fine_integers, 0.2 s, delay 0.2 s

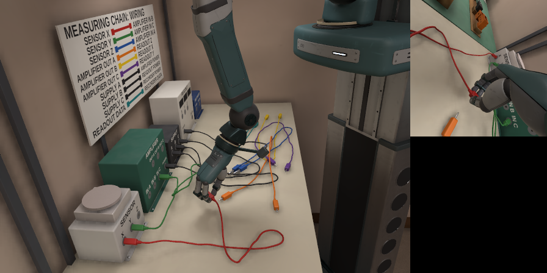R 444 -9 53, 3 -25 -97, 95 31 -5, 8, tips 15 36 123, 24 60 125, 7 59 125. Base. Camera 659 647 567, -28 -85 -44, -93 35 -9
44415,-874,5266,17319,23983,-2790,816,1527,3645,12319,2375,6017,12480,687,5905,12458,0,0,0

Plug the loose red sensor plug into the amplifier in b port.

47305,-4720,9484,13128,26336,-6565,0,1801,6376,11080,2157,4611,11934,553,4501,11759,17,0,0
